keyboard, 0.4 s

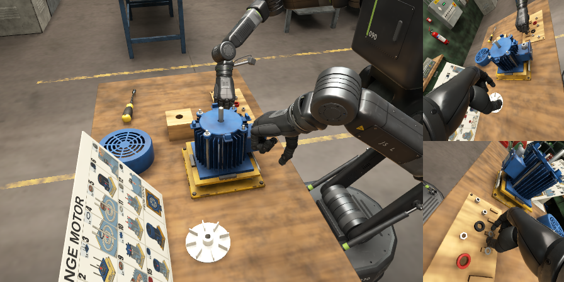R 55 679 982, 0 100 0, 3 0 -100, 10, tips 15 30 124, 15 65 126, 6 43 74, -10 40 66, -21 39 60. L 125 459 509, 0 100 0, 72 0 -69, 22, tips 15 -21 124, 15 -72 125, 6 -44 74, -10 -40 66, -21 -39 59. Base. Camera 702, -1 64 77, 100 1 0

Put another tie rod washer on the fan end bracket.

R> x8 thumb 0 3 -1 index 1 -4 -1 middle 0 0 -1 ring 0 0 -1 little 0 0 -1 L> x1
